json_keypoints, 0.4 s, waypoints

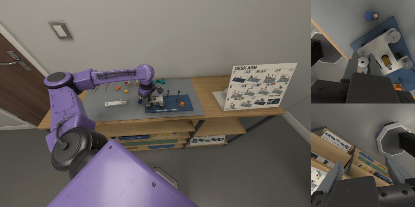R 391 -335 301, 0 0 -100, -99 11 0, 94. L 440 320 105, 0 0 -100, 99 -12 0, 24. Base. Head 34 52. Camera 113 42 614, 52 34 -78, 56 -83 0
{"right": {"points": [390.7, -334.9, 421.5, 447.4, -341.0, 301.5, 334.1, -329.1, 301.5]}, "left": {"points": [440.0, 320.5, 224.6, 462.5, 317.3, 104.7, 418.4, 322.7, 104.5]}, "base": [0.0, 0.0, 0.000], "head": [0.589, 0.901]}

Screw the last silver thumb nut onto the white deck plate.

{"right": {"points": [390.7, -334.9, 421.4, 447.4, -341.1, 301.4, 334.0, -329.1, 301.4]}, "left": {"points": [439.9, 321.5, 218.1, 450.9, 319.7, 98.2, 429.6, 322.3, 98.1]}, "base": [-0.1, 0.0, 0.000]}
